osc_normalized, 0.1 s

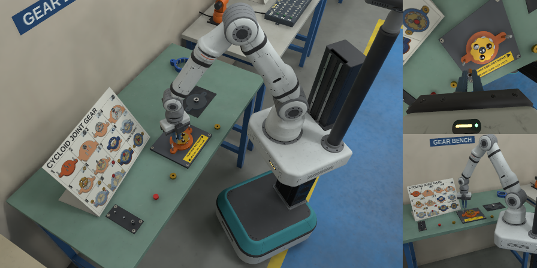R 468 -160 112, 1 1 -100, -99 -13 -1, 11. Base. Camera 728 656 1199, -26 -57 -78, -91 42 0

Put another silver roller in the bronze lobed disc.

[-0.064, -0.037, -0.042, 0.000, 0.000, -0.022, 1.00, 0.000, 0.000, 0.000]
